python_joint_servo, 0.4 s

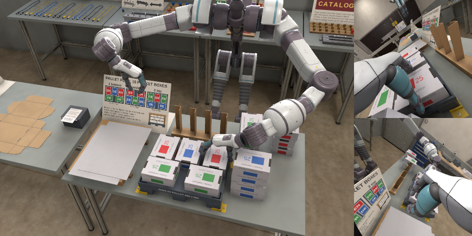R joints 87 70 -43 97 116 -92 -62, 631 -420 1082, 0 0 -100, 2 100 0, 31, tips 22 32 153, 30 83 155, 6 84 155. L joints 99 36 -81 79 119 -55 -64, 784 31 869, 0 -22 -98, 1 98 -22, 119, tips 20 14 151, 30 -122 156, 6 -129 155. Torso joints 435. Base. Camera 1796 175 2035, -70 -23 -67, -27 96 -5
right.servo_j([1.524, 1.228, -0.757, 1.685, 2.026, -1.611, -1.077])
right.gripper.move(0.031)
right.move_thumb(0.022, 0.032, 0.153)
right.move_index(0.030, 0.083, 0.155)
right.move_middle(0.006, 0.084, 0.155)
left.servo_j([1.720, 0.631, -1.418, 1.387, 2.072, -0.959, -1.111])
left.gripper.move(0.119)
left.move_thumb(0.020, 0.014, 0.151)
left.move_index(0.030, -0.122, 0.156)
left.move_middle(0.006, -0.129, 0.155)
torso.move(0.435)
base.move(0.000, 0.000, 0.000)

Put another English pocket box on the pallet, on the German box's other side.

right.servo_j([1.525, 1.228, -0.757, 1.687, 2.025, -1.611, -1.075])
right.move_index(0.030, 0.084, 0.155)
left.servo_j([1.722, 0.617, -1.413, 1.387, 2.068, -0.958, -1.092])
left.gripper.move(0.114)
left.move_thumb(0.021, 0.008, 0.153)
left.move_index(0.030, -0.127, 0.154)
left.move_middle(0.006, -0.128, 0.155)
